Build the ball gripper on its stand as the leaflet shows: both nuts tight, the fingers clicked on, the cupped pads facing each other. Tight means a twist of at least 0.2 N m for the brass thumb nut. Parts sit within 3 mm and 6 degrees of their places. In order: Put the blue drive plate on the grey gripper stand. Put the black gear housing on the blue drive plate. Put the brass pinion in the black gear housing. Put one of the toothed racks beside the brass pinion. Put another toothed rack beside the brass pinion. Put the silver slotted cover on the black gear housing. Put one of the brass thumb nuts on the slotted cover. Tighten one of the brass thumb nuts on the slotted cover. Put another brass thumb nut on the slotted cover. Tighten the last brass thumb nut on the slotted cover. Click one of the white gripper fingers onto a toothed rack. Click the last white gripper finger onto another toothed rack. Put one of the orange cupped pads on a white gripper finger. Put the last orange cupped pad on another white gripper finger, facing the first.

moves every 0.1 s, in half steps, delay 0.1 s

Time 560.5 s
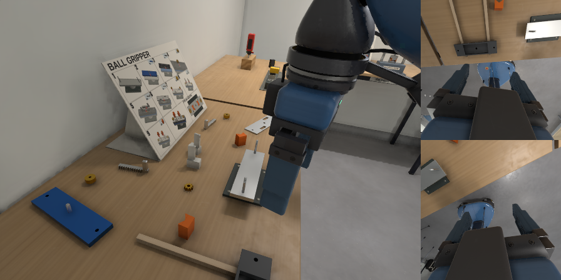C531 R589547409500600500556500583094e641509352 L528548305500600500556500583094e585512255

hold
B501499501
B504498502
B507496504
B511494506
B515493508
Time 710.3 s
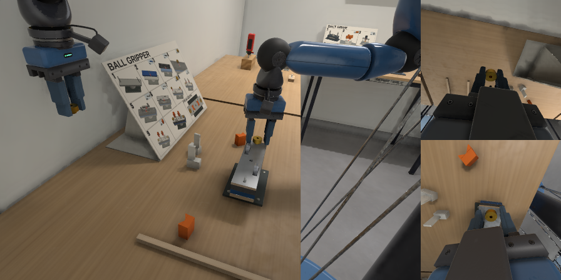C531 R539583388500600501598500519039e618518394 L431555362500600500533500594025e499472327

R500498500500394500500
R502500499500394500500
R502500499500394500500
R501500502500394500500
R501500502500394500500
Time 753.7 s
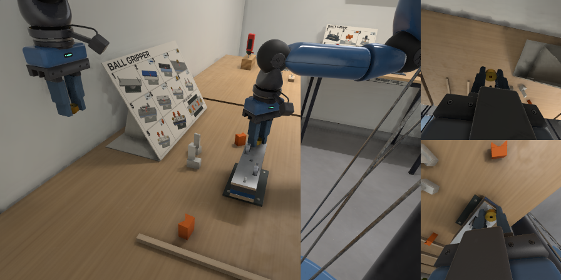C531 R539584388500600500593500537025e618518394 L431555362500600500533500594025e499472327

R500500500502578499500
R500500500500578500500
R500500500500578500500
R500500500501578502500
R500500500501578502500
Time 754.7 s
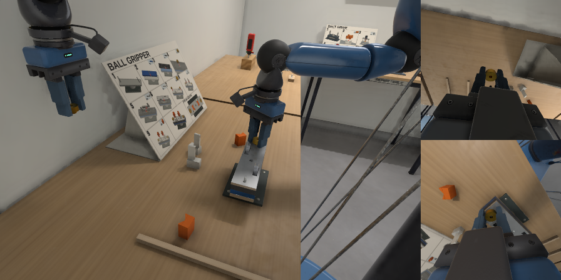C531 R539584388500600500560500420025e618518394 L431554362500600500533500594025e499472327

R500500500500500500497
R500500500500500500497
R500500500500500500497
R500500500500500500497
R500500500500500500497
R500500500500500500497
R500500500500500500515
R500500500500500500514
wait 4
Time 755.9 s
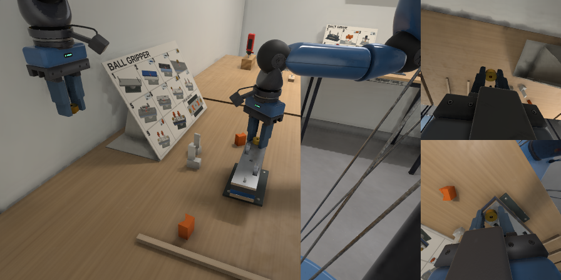C531 R539584388500600500559500420039e618518394 L431555362500600500533500594025e499472327

hold
R502498499500500500497
R502498499500500500497
R500500500500500500497
hold
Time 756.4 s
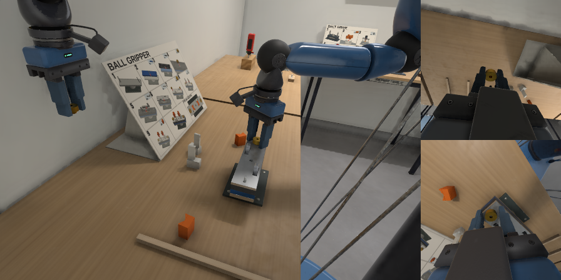C531 R539584388501600500559500420033e618518394 L431555362500600500533500594025e499472327

R500500500500500500497
hold
R502500499500500500497
hold
R500498500500500500497
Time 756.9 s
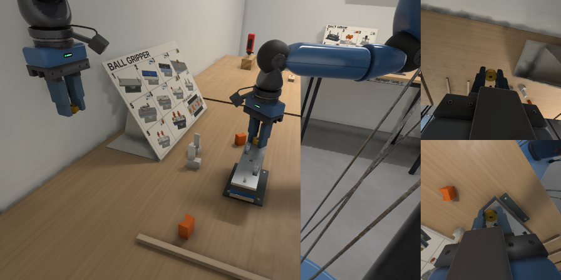C531 R539584388501600500559500420027e618518394 L431555362500600500533500594025e499472327

hold
R500498500500500500497
hold
R500498500500500500497
R500498500500500500497
R500498500500500500497
R500498500500500500497
R500498500500500500497
R500498500500500500497
R500498500500500500497
R500498500500500500497
R500500500500500500514
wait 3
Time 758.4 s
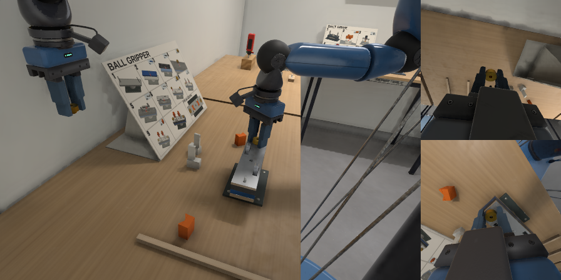C531 R539584388501600500559500420039e618518394 L431554362500600500533500594025e499472327

hold
hold
R502498499500490500500
R502498499500450500500
R500500500500412500500
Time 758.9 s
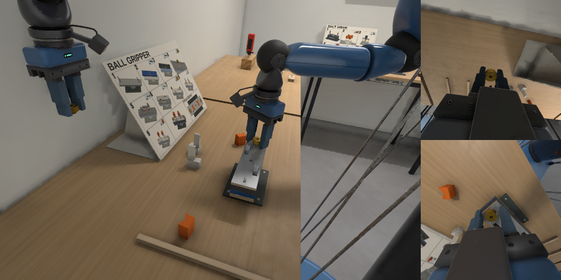C531 R539584388501600501572500431039e618518394 L431555362500600500533500594025e499472327

R501500502500396500500
R501500502500394500500
R500500500500394500500
R502500499499394498500
R502498499499394498500
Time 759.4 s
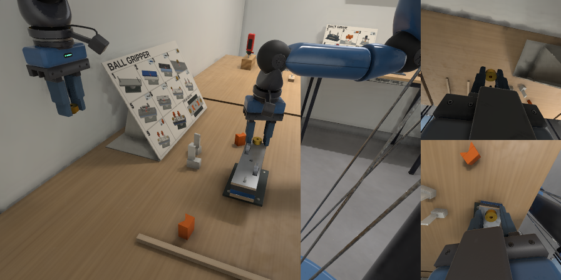C531 R539584388500600501597500524039e618518394 L431555362500600500533500594025e499472327

R500498500500394500500
R500500500500394500500
R500500500500394500500
R499500498500394500500
R500500500500394500500
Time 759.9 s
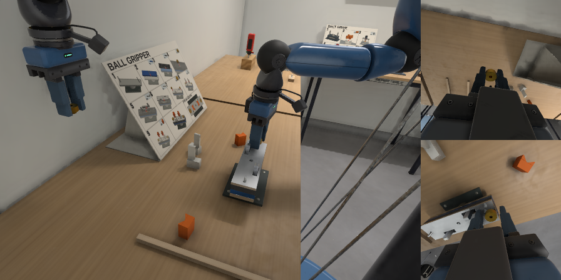C531 R539584388500600500530500595039e618518394 L431555362500600500533500594025e499472327

R500500500500394500500
R500498500500394500500
R500498500500396500500
R502500499500426500500
R503500501500470500500
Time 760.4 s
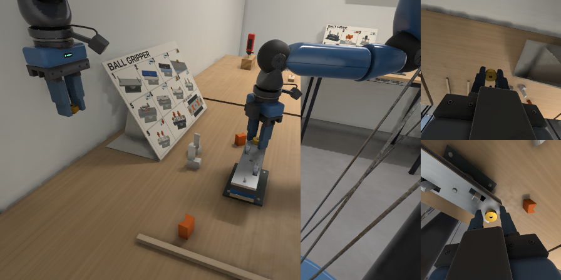C531 R539584388499600500443500582039e618518394 L431555362500600500533500594025e499472327

hold
hold
R500500500
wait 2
R500500500500500500497
R500500500500500500497
hold
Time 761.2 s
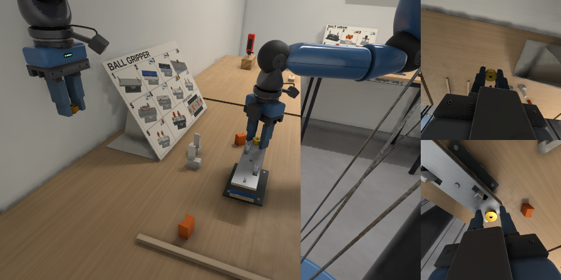C531 R539584388500600500441500581036e618518394 L431555362500600500533500594025e499472327

R500498500500500500497
hold
R502500499500500500497
R502500499
R500500500500500500497
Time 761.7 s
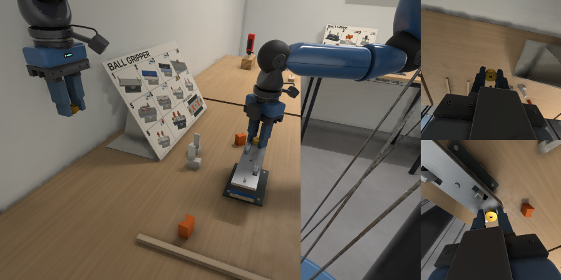C531 R539584388500600500441500581030e618518394 L431555362500600500533500594025e499472327

hold
R500498500500500500497
hold
R500498500500500500497
hold
R500498500500500500497
R500498500500500500497
R500498500500500500497
R500498500500500500497
R500498500500500500497
R500498500500500500497
R500498500500500500497
R500498500500500500497
R500498500500500500497
R500498500500508500497
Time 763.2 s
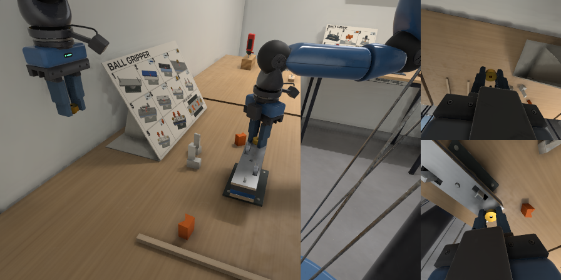C531 R539584388500600500441500581025e618518394 L431555362500600500533500594025e499472327

R500498500500522500497
R500498500500530500500
R500498500500530500500
R500498500500530500500
R500498500500530500500
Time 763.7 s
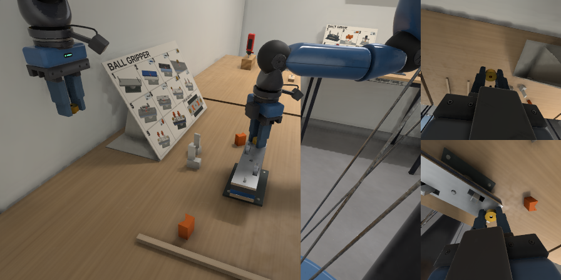C531 R539584388500600500463500593025e618518394 L431555362500600500533500594025e499472327

R500498500500530500500
R500500500500530500500
R500500500500532500500
R501500502500530500497
R501500502500530500497
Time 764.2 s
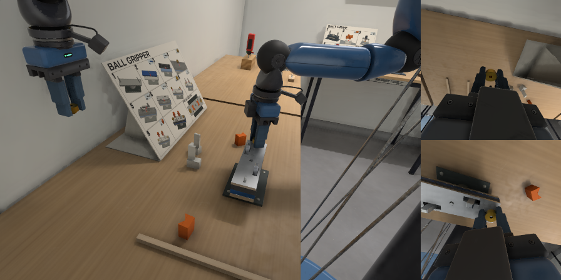C531 R539584388500600500491500600025e618518394 L431555362500600500533500594025e499472327

R501500502500530500497
R502500499500530500497
R502500499500532500497
R502500499500530500497
R500500500502524499500
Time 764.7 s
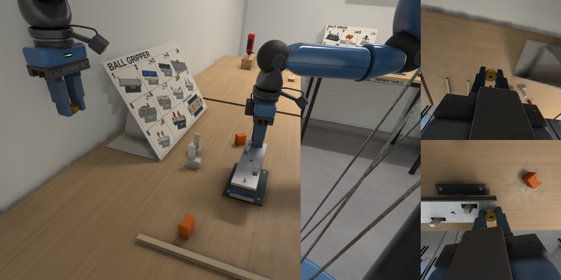C531 R539584388500600500519500598025e618518394 L431555363500600500533501594025e499472327

R500500500502516499500
R500498500500512500500
R500498500500512500500
R500498500500512500500
R500498500501510502500
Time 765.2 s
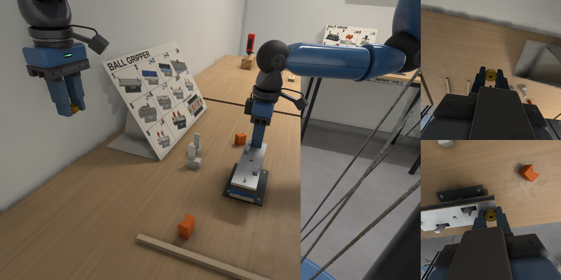C531 R539584388500600500531500595025e618518394 L431555362500600500533500594025e499472327

R500498500501510502500
R500500500500512500500
R500500500500512500500
R500500500500508500500
hold
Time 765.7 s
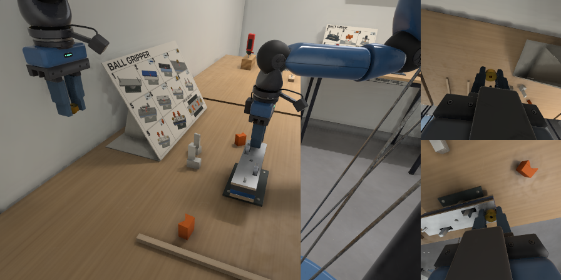C531 R539584388500600501540499592025e618518394 L431555362500600500533500594025e499472327

hold
R500500500500510500500
R500500500500538500500
R500500500500562500500
R500500500500572500500
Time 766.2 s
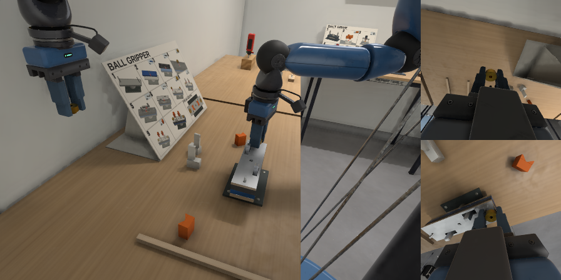C531 R539584388500600500562500578025e618518394 L431555362500600500533500594025e499472327

R502498499500572500500
R502498499500572500500
R500498500503574501500
R500500500503574501500
R500500500500572500500
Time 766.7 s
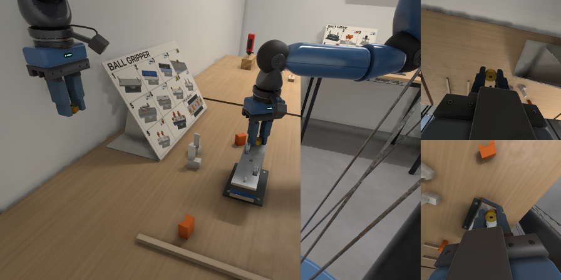C531 R539584388500600501598500520026e618518394 L431554362500600500533500594025e499472327

R500500500500572500500
R500500500500574500500
R500500500500574500500
R500500500500572500500
R500500500500574500500
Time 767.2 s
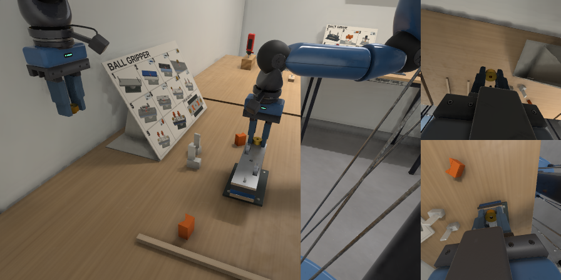C531 R539584388500600501588500453026e618518394 L431554362500600500533500594025e499472327

R500500500500574500500
R500500500500564500500
R500498500500536500500
hold
hold
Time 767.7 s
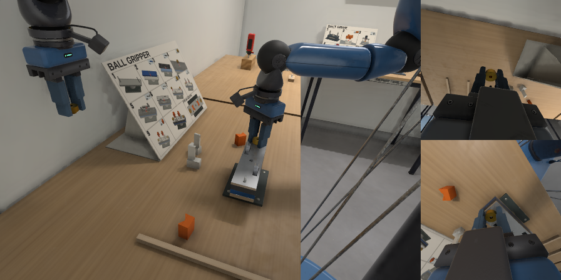C531 R539584388500600500560500420025e618518394 L431555362500600500533500594025e499472327

R500500500500500500514
hold
hold
hold
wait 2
R502498499
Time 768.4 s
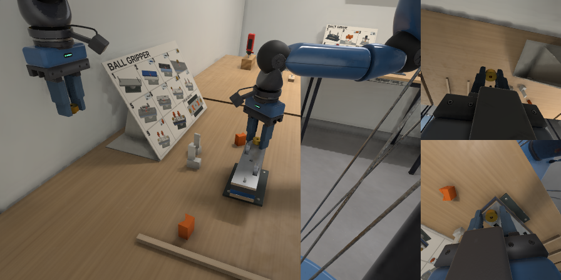C531 R539584388500600500560500420039e618518394 L431555362500600500533500594025e499472327

hold
hold
hold
R500498500500476500500
R500498500500432500500
R500500500500404500500
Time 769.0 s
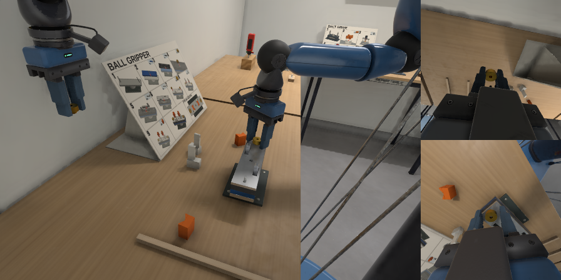C531 R539584388500600501571500430039e618518394 L431555362500600500533500594025e499472327

R500500500500396500500
R500500500500394500500
R502500499500392500500
R502500499499394498500
R500498500499394498500
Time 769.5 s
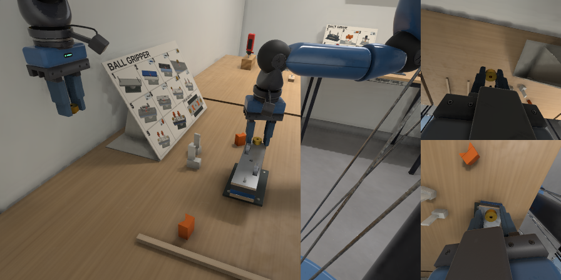C531 R539584388500600501597500523039e618518394 L431555362500600500533500594025e499472327

R500498500500394500500
R500500500500394500500
R500500500500394500500
R500500500500394500500
R500500500500394500500
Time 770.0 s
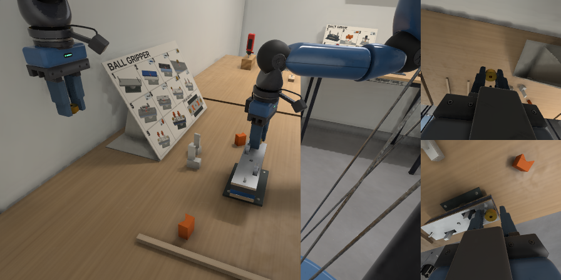C531 R539584388500600500532500595039e618518394 L431555362500600500533500594025e499472327

R500500500500394500500
R502498499500394500500
R502498499500404500500
R500500500500444500500
R500500500500482500500
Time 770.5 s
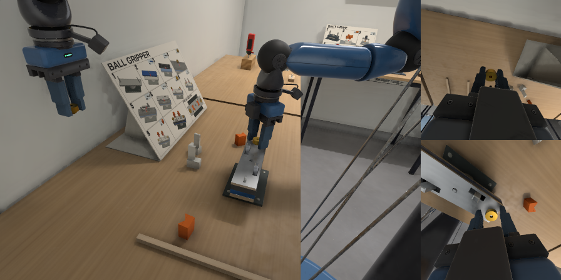C531 R539584388500600500443500582039e618518394 L431555362500600500533500594025e499472327

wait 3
R500500500500500500497
R500500500500500500497
hold
hold
R500498500500500500497
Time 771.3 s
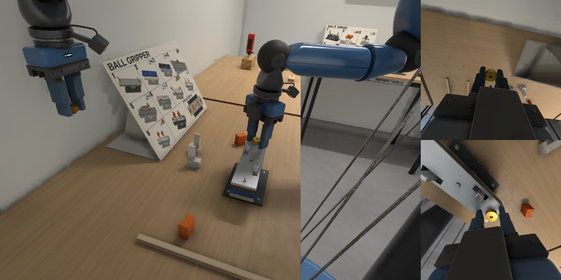C531 R539584388500600500440500580036e618518394 L431555362500600500533500594025e499472327

hold
R500500500500500500497
hold
R500500500500500500497
hold
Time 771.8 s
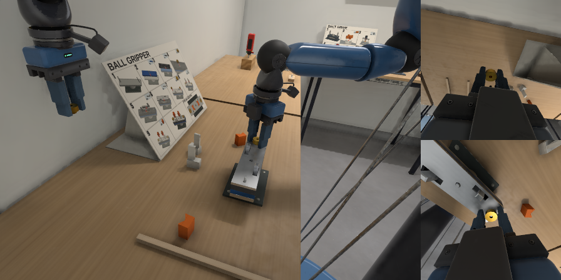C531 R539584388500600500440500580027e618518394 L431555362500600500533500594025e499472327

R502500499500500500497
hold
R502498499500500500497
hold
R500498500500500500497
R500498500500500500497
R500498500500500500497
